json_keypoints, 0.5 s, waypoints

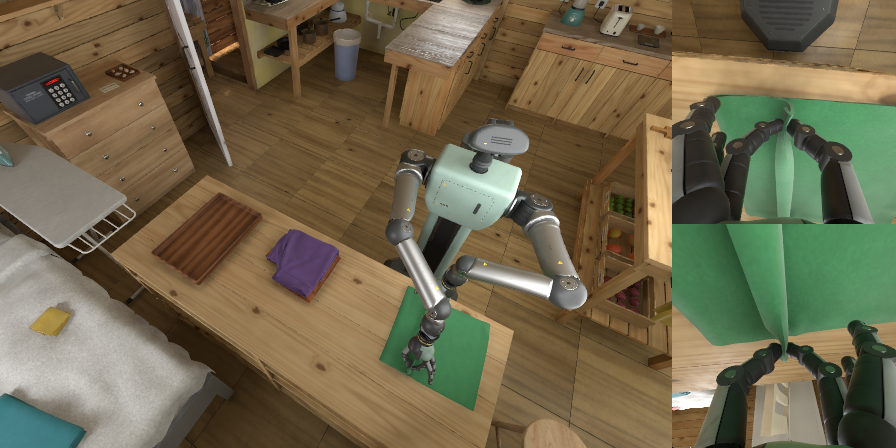R 685 91 56, 40 4 -92, -1 100 4, 0, tips 0 -11 146, 23 78 145, 0 7 148, -23 77 145. L 377 73 58, 0 -10 -99, 2 99 -10, 0, tips 0 11 146, 23 -77 145, 0 -7 147, -23 -78 145. Base. Camera 1088 -38 1312, -53 -29 -80, -50 87 2
{"right": {"points": [638.0, 85.6, 166.4, 685.5, 80.7, 55.8, 685.4, 100.7, 56.7], "thumb": [0.0, -10.5, 145.5], "index": [23.0, 77.7, 145.0], "middle": [0.0, 6.9, 147.6], "ring": [-23.0, 77.2, 144.7]}, "left": {"points": [377.9, 84.8, 177.2, 377.5, 82.7, 56.8, 377.2, 62.6, 58.8], "thumb": [0.0, 11.3, 145.7], "index": [23.0, -77.5, 144.9], "middle": [0.0, -6.6, 147.3], "ring": [-23.0, -78.0, 145.3]}, "base": [0.0, 0.0, 0.000]}

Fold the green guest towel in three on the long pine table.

{"right": {"points": [636.6, 93.5, 145.7, 685.3, 88.7, 35.7, 685.1, 109.0, 36.6], "thumb": [0.0, 12.2, 133.1], "index": [23.0, 77.8, 144.9], "middle": [0.0, -28.0, 124.9], "ring": [-23.0, 77.3, 144.6]}, "left": {"points": [377.9, 92.9, 155.7, 377.7, 90.8, 35.3, 377.4, 70.9, 37.2], "thumb": [0.0, -13.6, 132.2], "index": [23.0, -77.6, 144.8], "middle": [0.0, 28.0, 124.9], "ring": [-23.0, -77.9, 145.3]}, "base": [-0.1, -0.2, 0.000]}
